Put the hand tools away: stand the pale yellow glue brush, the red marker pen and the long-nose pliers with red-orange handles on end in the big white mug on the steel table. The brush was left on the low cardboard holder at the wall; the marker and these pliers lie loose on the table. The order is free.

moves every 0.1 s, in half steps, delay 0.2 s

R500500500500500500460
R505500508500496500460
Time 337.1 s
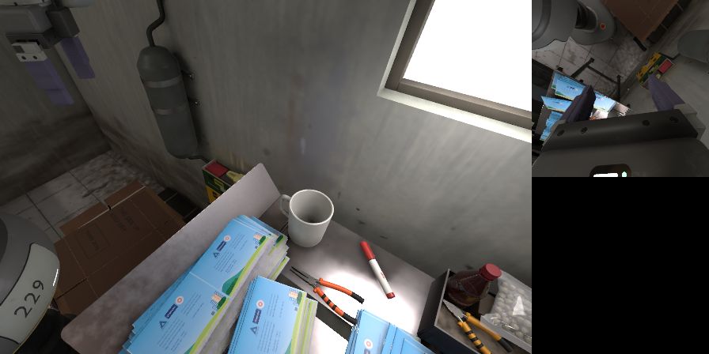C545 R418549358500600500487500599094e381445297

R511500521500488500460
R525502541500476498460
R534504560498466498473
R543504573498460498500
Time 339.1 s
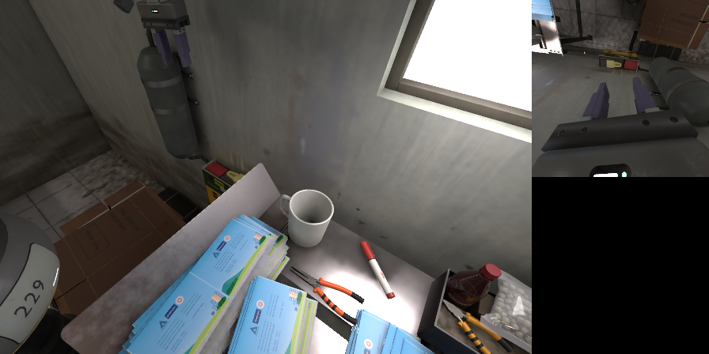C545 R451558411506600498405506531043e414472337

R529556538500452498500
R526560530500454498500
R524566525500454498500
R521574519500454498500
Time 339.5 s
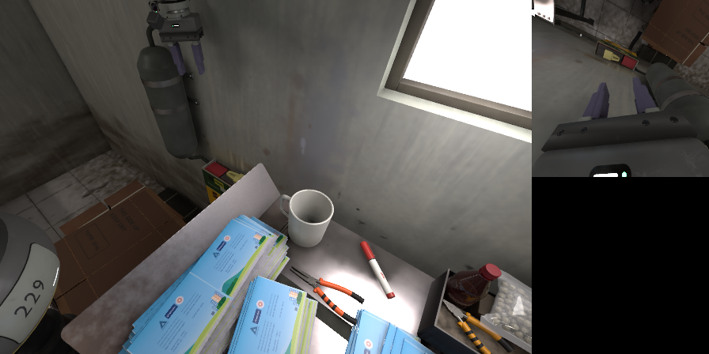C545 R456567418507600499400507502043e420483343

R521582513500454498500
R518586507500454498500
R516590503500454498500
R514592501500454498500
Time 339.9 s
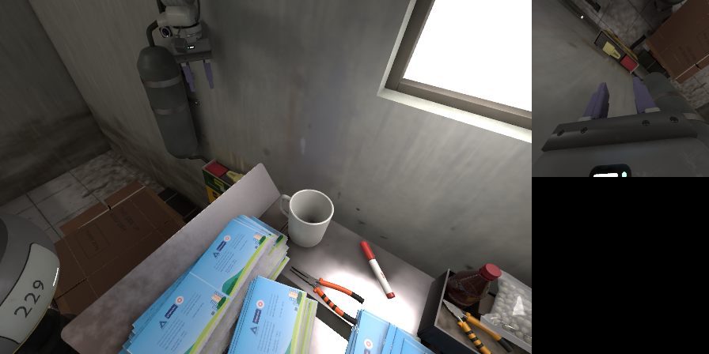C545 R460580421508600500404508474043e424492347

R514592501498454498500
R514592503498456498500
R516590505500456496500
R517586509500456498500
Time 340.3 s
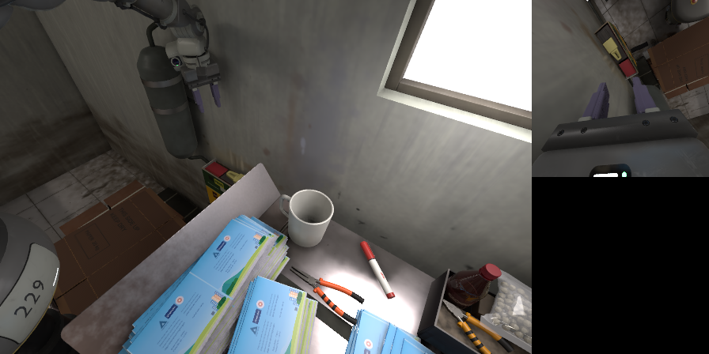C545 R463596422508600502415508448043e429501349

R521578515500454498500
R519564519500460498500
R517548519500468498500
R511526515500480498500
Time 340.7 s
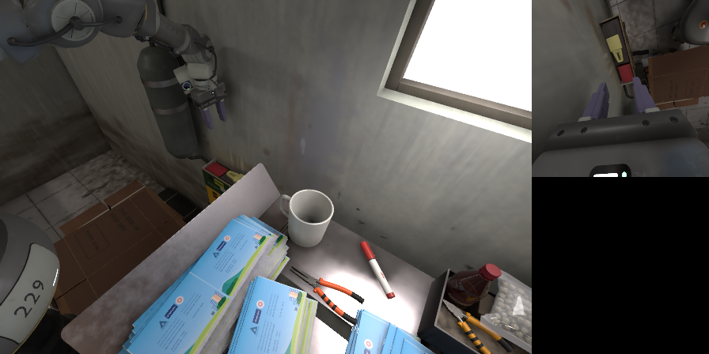C545 R466611424509600503432508427043e432513352

hold
R502502504
hold
hold
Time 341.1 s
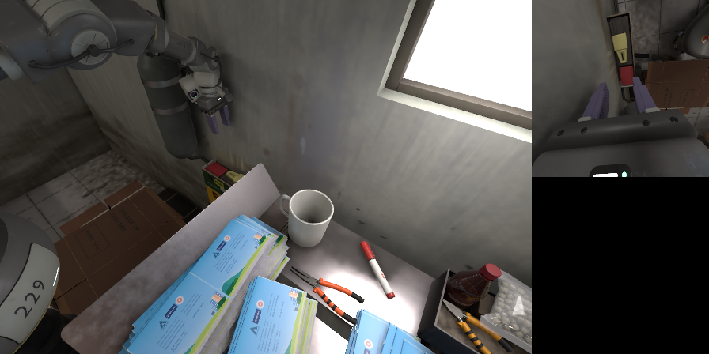C545 R468616426509600504442508419043e432522353

hold
R500502498
R500512498e502510498
R500524498e502524498
R500540500e500542500
R500552500e500552500
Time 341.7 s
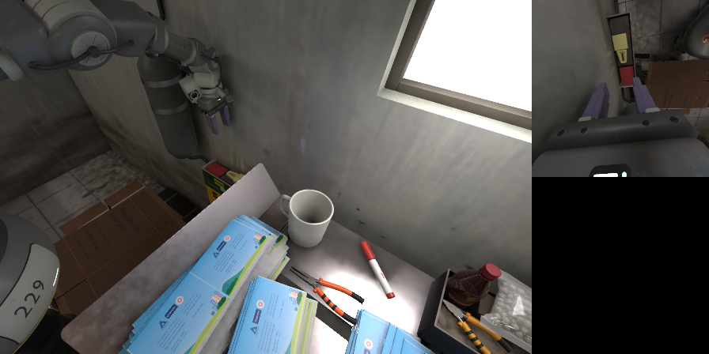C545 R468617426509600504441509419043e432522353

R500556500e500556502
R500554500e500552500
R500550500e500548500
R498542500e500542500
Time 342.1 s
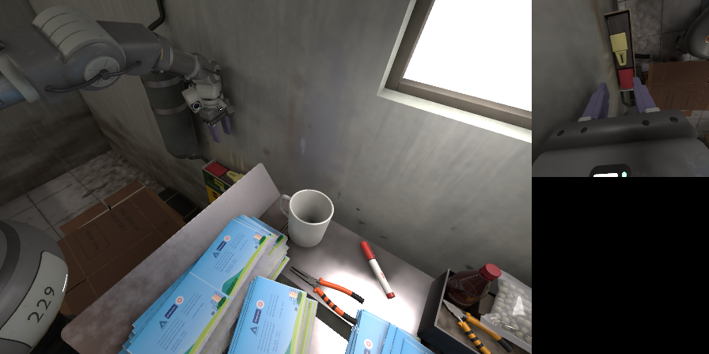C545 R468627426509600504441508419043e432530354

R498540500e500540500
R500536500e500538500
R500536500e498536498
R500540500e500542500
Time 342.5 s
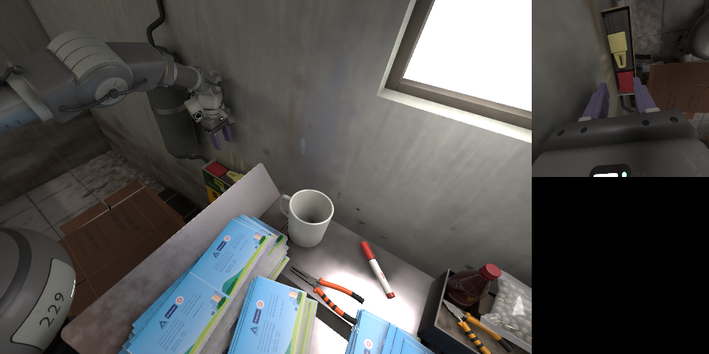C545 R468634426509600504441508419043e432538354

R500544500e498544498
R500546500e500548500
R500548500e500548500
R498542500e500542500
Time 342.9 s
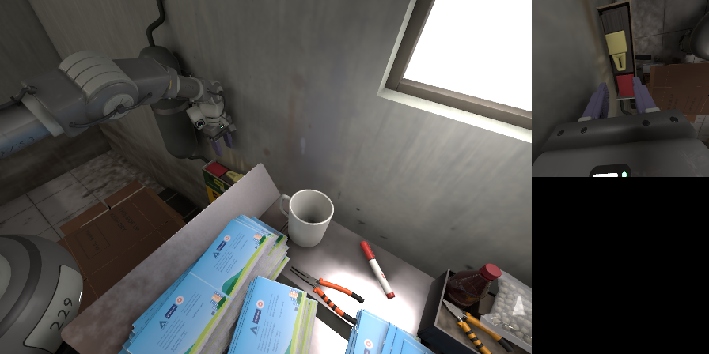C545 R468642426509600504441509419043e432546354

R500538498e500538500
R500540498e500540498
R500548500e500550498
R500550500e500552500
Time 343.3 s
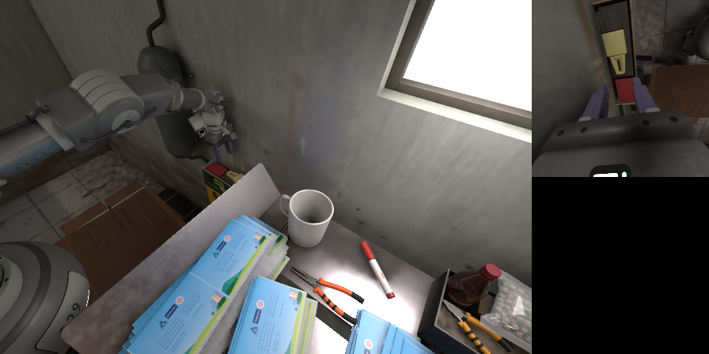C545 R468649426509600504441509419043e432553354

R500546500e500548500
R500536500e500540498
R500524500e500528496
R500510500
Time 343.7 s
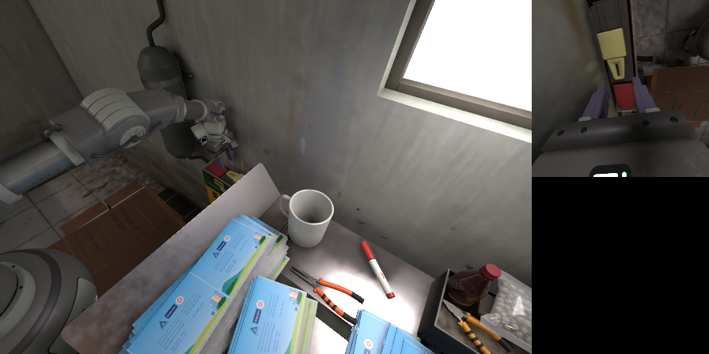C545 R468658426509600504441509419043e432562354

hold
hold
hold
hold
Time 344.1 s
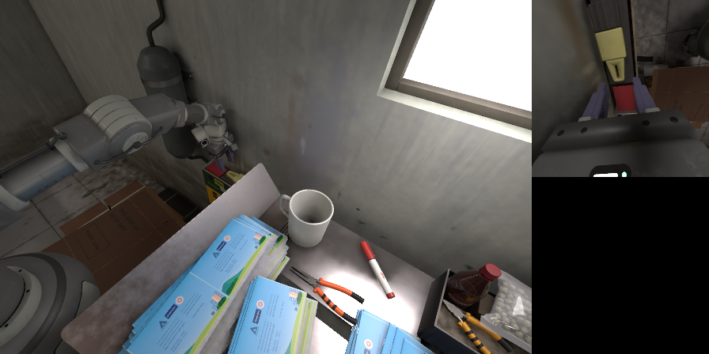C545 R468660426509599504441509419043e432565353

hold
R502520500
R506542500
R508562499500498500500
R508564501
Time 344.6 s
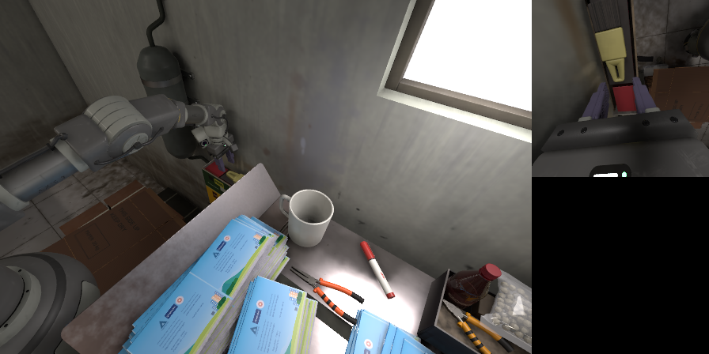C545 R468661426509600504441509419043e432566353

R506554502
R504540504
R502522502
R500512500500500500460
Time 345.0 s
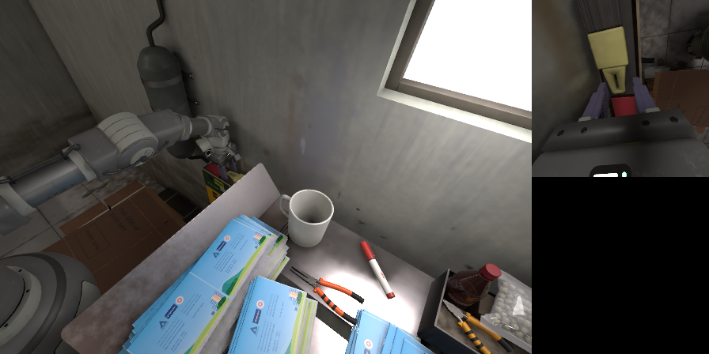C545 R470672426509600504442508419043e432576355

R500502500500500500460
R500500500500500500460
R500498500
hold
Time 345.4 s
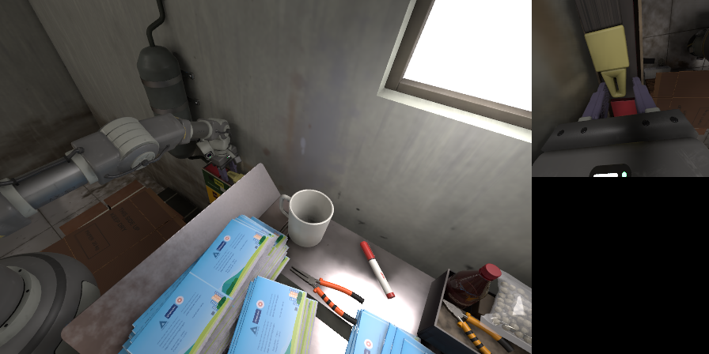C545 R470674426509600504442508419043e431579356

R500498500500500500467
R500496500
R500484498
R498468496
R493446490
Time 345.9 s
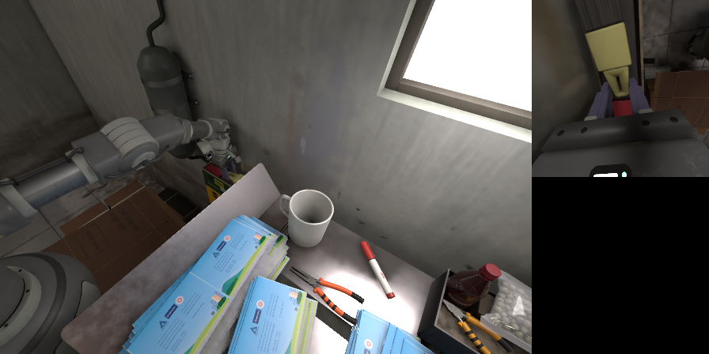C545 R470674426509600504442508419031e431579356

R489432487
R487430485
R489444485500500500500
R493466490
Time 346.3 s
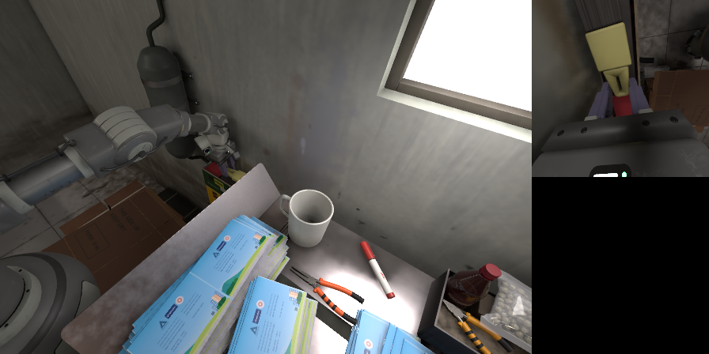C545 R469666425509599504442509419031e433570354

hold
hold
hold
hold
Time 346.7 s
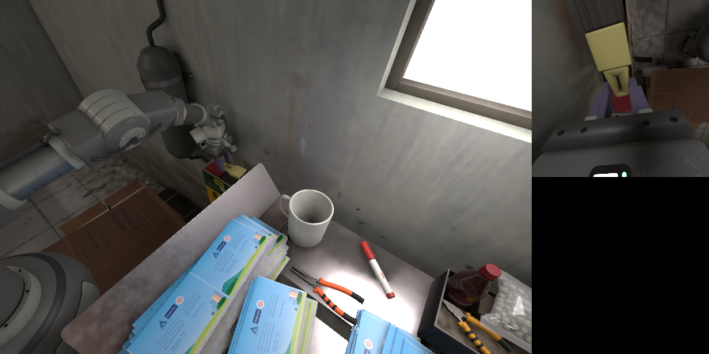C545 R468659423509599504442509419031e433561352

R497478492502506500500
R497454486504510502500
R498416474508518505500
R498394468510524507500
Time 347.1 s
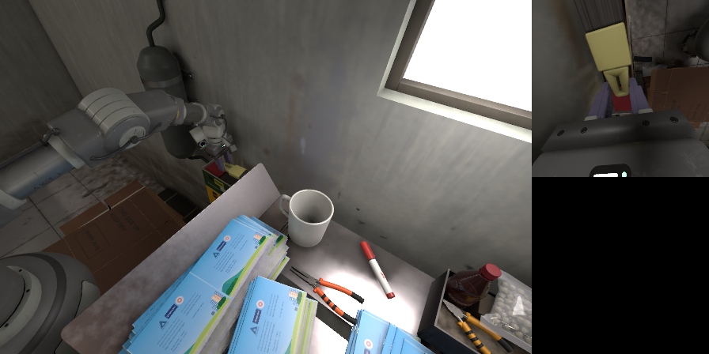C545 R468658423509599505441509420031e433561351

R500376462513528509500
R498370462515528509500
R495368460515528509500
R497368460515528509500
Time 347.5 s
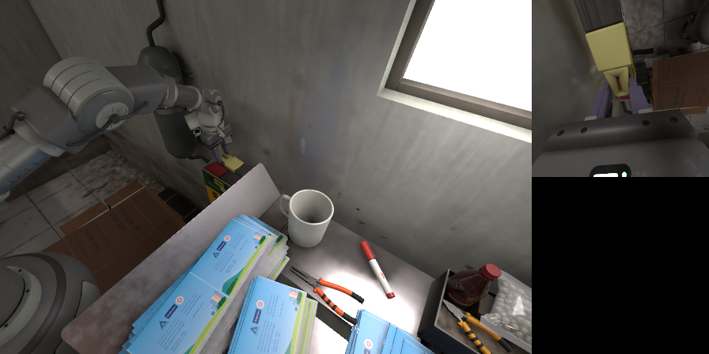C545 R467639418507599511430512430031e434545343

R497368460513530509500
R501370460515530509500
R507372455517530511500
R513374451521530511500
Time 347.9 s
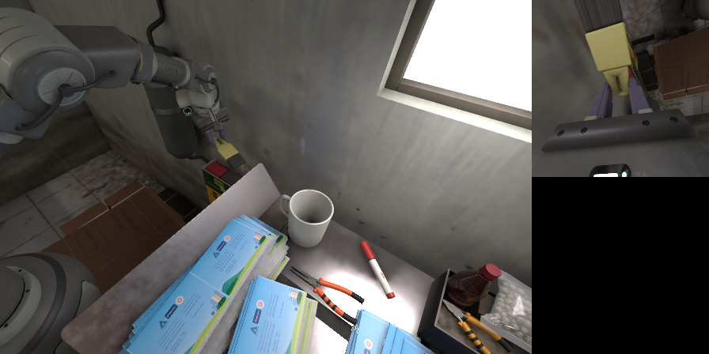C545 R467616411505598519418515445031e432527331

R526380444523530513500
R536388440527530512500
R550400433531528512500
R562414430535528512500
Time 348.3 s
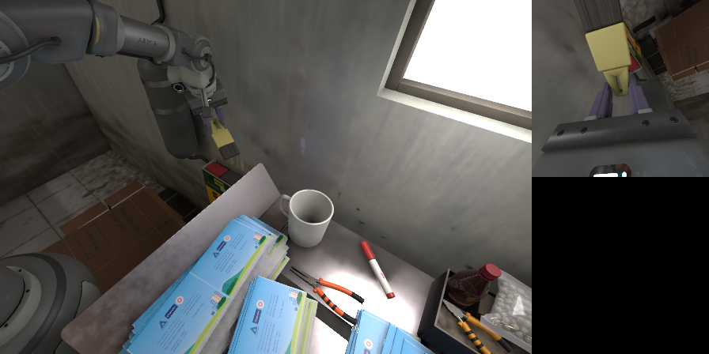C545 R469595402503595531408515463031e428513317

R571430425539526512500
R579444425539524512500e521496394
R587460422541522511500e531512394
R593472422541520511500
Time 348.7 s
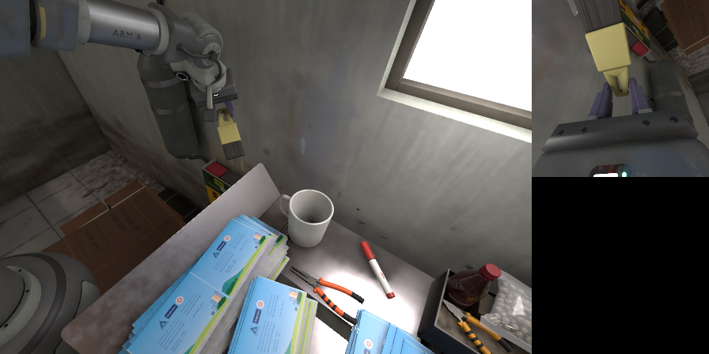C545 R480580390504587550403515482031e427506300

R599484421543520509500
R605490421545518507500
R607496421545518507500
R607498419545518507500
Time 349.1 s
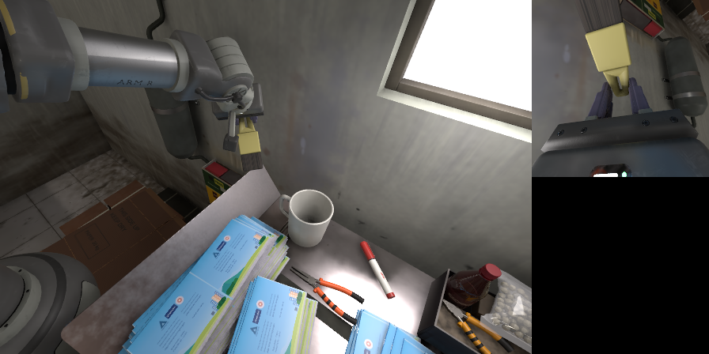C545 R496575376506572569401511497031e432510282

R607500419543518509500
R607498419543518507500
R607500419543518507500
R603498421541518507500
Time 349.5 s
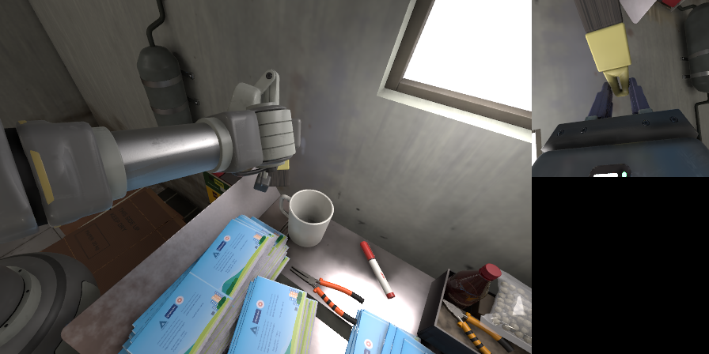C545 R515575362512552584401505510031e442523264

R586498432535516508500
R565500450526512506500
R536500474516508503500
hold
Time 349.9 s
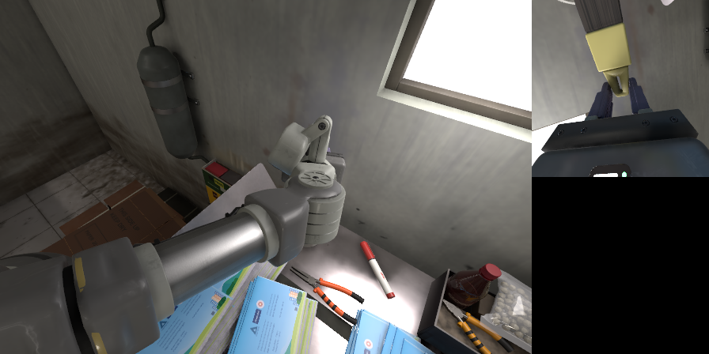C545 R532575348519533593402497521031e449539252

R504498498
hold
hold
R498518504
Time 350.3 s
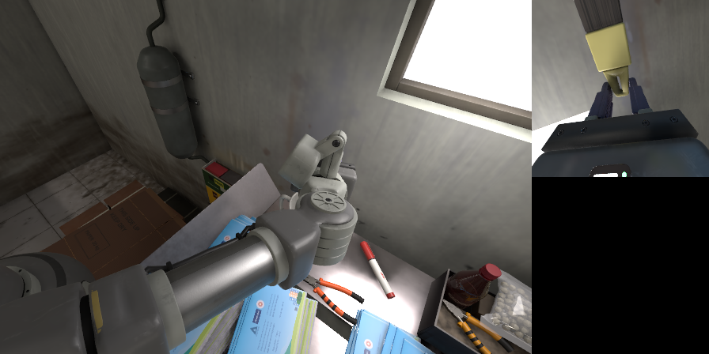C545 R535575346521528594403495523031e450545250

R499538508
R499564508
R500580506
R498590502
R500592502
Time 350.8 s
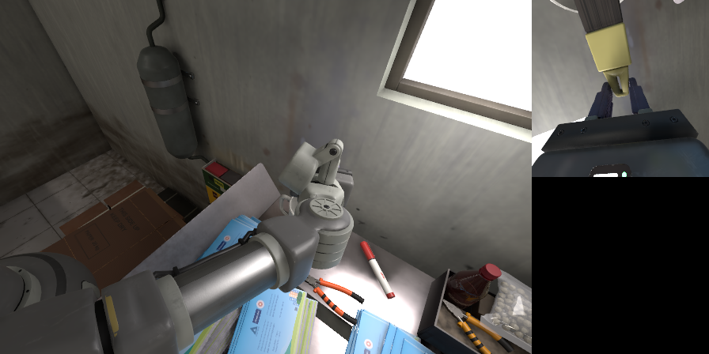C545 R535580347521528594403495523031e451548250

R500584500
R500572500
R498556498
R498542498500500500514
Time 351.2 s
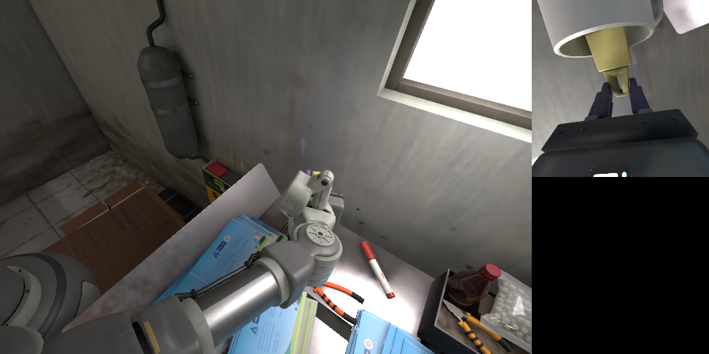C545 R535596347521528594403495523031e454558249

R500524500500500500512
R500510500
hold
hold
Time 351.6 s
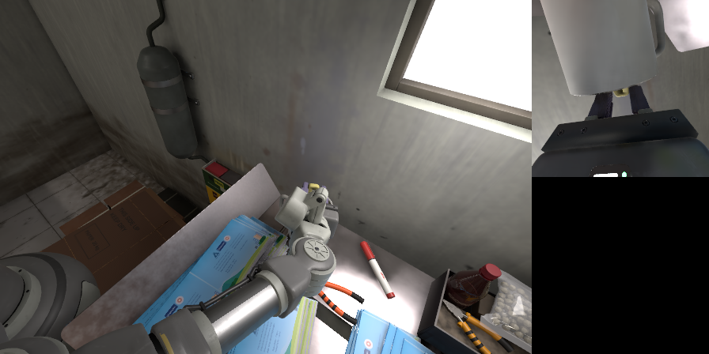C545 R535605347521528594403495523031e455564248

hold
hold
R497478488
R494456476
R495424456498500500500
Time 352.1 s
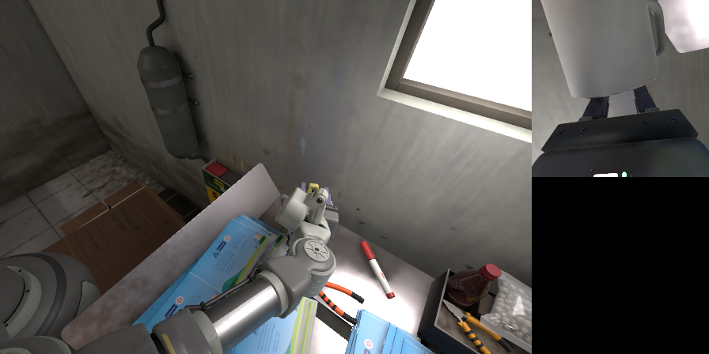C545 R535605347521528594403495523043e455564248

R498416444494502500540
R526440430482506505540
R553480422471512510540
R577516419461518515540
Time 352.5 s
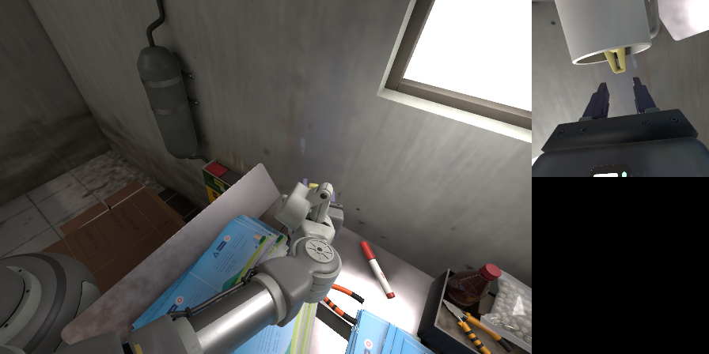C545 R535595341521529593403495524043e452556245

R583530419459520515540
R583538419459522515532
R585548420459524513500
R585564426463530510500
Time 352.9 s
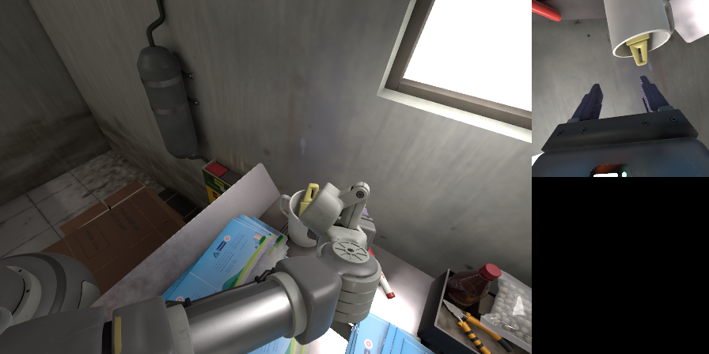C545 R545594327526548584406494533078e452546252

R584580432468534508500
R575596445478538503500
R565606458486540499500
R550596471492536497500
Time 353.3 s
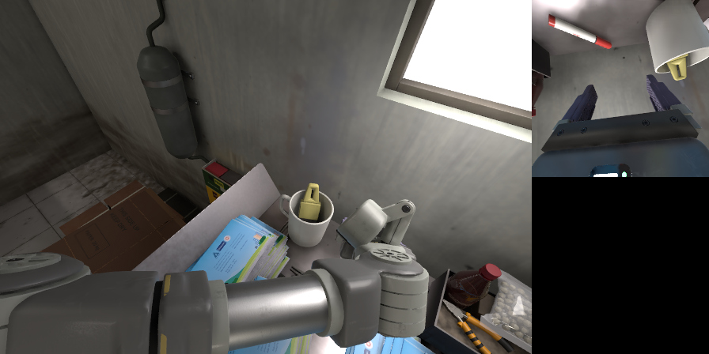C545 R560604313533567567413495548088e457551263

R537576480496528496500
R521546489498518496500
R510524495498508498500
hold
